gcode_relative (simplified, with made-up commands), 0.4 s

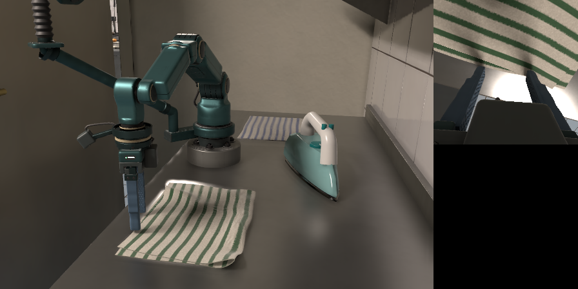R 231 -317 23, 1 0 -100, 86 -51 1, 58. Camera 867 -557 379, -80 52 -31, 55 84 0

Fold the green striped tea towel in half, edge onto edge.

G91 G1 X1.6 Y-0.9 Z-4.1 A0.0 B0.0 C1.2 S64.0
